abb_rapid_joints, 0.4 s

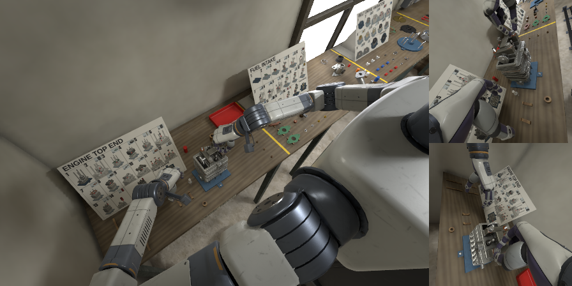R joints 44 21 -77 111 28 -68 36, 419 72 229, -1 -1 -100, 67 74 -1, 1, tips 15 36 124, 16 58 125, 7 45 62, -10 42 56, -22 42 51. L joints 19 72 -55 109 72 -29 -20, 417 297 169, 0 0 -100, -67 74 0, 81, tips 15 2 124, 24 -95 125, 6 -95 125, -10 -40 66, -21 -39 59. Torso joints 939. Base. Camera 88 344 950, 44 -31 -84, -58 -82 0
T_ROB_R: MoveAbsJ [44.1,20.6,-76.8,110.5,27.8,-68.5,35.8], vmax, fine, tool0;
T_ROB_R: g_MoveTo 0.9;
T_ROB_R: Set_thumb [15.1,35.5,123.8];
T_ROB_R: Set_index [15.8,57.8,125.3];
T_ROB_R: Set_middle [6.7,44.9,62.5];
T_ROB_R: Set_ring [-9.9,42.3,55.9];
T_ROB_R: Set_little [-21.8,41.6,51.0];
T_ROB_L: MoveAbsJ [19.5,72.0,-55.4,109.1,72.5,-29.1,-19.5], vmax, fine, tool0;
T_ROB_L: g_MoveTo 81.5;
T_ROB_L: Set_thumb [15.0,1.6,124.4];
T_ROB_L: Set_index [23.5,-94.8,125.4];
T_ROB_L: Set_middle [6.1,-94.9,125.3];
T_ROB_L: Set_ring [-10.3,-40.3,65.9];
T_ROB_L: Set_little [-21.5,-39.2,59.3];
Set_torso [938.9];
Set_base [0.0,0.0,0.0];

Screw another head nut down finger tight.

T_ROB_R: MoveAbsJ [38.5,15.0,-74.7,111.5,11.9,-84.1,55.2], vmax, fine, tool0;
T_ROB_R: g_MoveTo 0.0;
T_ROB_R: Set_thumb [17.9,50.4,117.9];
T_ROB_R: Set_index [18.5,42.0,119.4];
T_ROB_R: Set_middle [6.7,44.9,62.3];
T_ROB_R: Set_ring [-10.0,43.2,55.5];
T_ROB_R: Set_little [-21.4,41.5,50.9];
T_ROB_L: MoveAbsJ [19.5,72.0,-55.4,109.2,72.2,-29.2,-19.2], vmax, fine, tool0;
T_ROB_L: Set_thumb [15.1,1.9,124.7];
T_ROB_L: Set_middle [6.1,-94.7,125.3];
T_ROB_L: Set_ring [-10.4,-40.3,65.4];
T_ROB_L: Set_little [-20.7,-38.6,59.5];
Set_base [0.0,-0.1,0.0];
